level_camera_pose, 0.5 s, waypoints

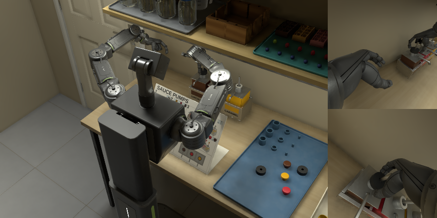R 143 1191 1658, 0 100 0, 60 0 80, 54, tips 13 6 104, 20 72 105, 6 73 105, -9 34 52, -18 33 46. L -82 1148 1778, 39 76 -51, -80 0 -60, 49, tips 13 -8 104, 20 -70 106, 5 -70 106, -8 -34 55, -18 -33 50. Base. Camera 1391, -4 66 75, 100 6 0
R536798665500600500560500580054t500500500i500500500m500500500r500500500l500500500 L479787695539576449420500440049t500500500i500500500m500500500r500500500l500500500 B500500500

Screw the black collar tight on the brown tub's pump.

R536798664500600499497501600053r500500503l500500501 L479787695538577449420500440049t499501500 B501500500
